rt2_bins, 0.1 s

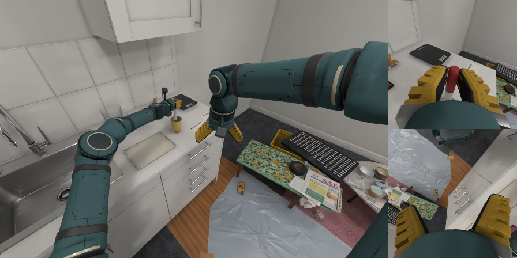R 459 -74 312, 0 0 -100, 0 100 0, 87. L 891 116 202, 90 -36 -26, -37 -93 0, 17. Camera 95 1 658, 77 1 -64, 1 -100 0

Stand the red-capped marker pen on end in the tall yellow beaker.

0 128 128 128 128 128 128 1 128 128 121 128 128 128 218
